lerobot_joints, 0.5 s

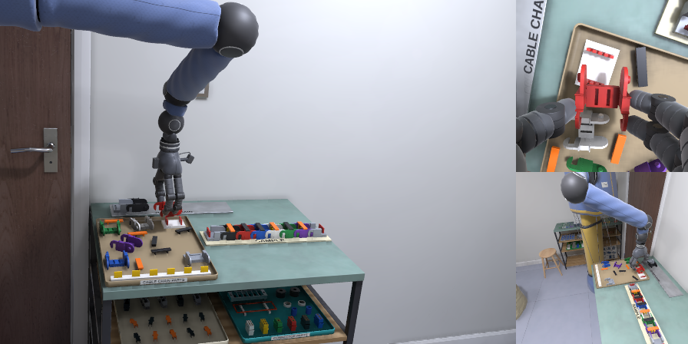R joints 88 48 -118 107 -59 -10 -98, 678 -304 87, 2 4 -100, -44 -90 -5, 52, tips 0 -38 176, 15 37 178, -15 37 178. Torso joints 903. Base. Camera -618 -1372 717, 83 48 -29, 52 -85 10
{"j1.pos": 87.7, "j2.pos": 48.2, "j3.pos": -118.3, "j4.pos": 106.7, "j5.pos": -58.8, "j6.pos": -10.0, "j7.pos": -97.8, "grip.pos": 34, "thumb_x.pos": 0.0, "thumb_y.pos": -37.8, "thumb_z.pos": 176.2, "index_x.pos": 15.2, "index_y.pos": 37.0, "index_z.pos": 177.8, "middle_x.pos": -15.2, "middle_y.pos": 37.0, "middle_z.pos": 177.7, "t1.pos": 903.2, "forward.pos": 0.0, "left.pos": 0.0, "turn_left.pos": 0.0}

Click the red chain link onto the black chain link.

{"j1.pos": 85.0, "j2.pos": 36.6, "j3.pos": -113.6, "j4.pos": 99.2, "j5.pos": -58.6, "j6.pos": -10.1, "j7.pos": -81.2, "grip.pos": 25, "thumb_x.pos": 0.0, "thumb_y.pos": -26.3, "thumb_z.pos": 173.6, "index_x.pos": 15.2, "index_y.pos": 28.1, "index_z.pos": 176.0, "middle_x.pos": -15.2, "middle_y.pos": 28.2, "middle_z.pos": 175.9, "t1.pos": 904.2, "forward.pos": -0.1, "left.pos": -0.1, "turn_left.pos": 0.0}
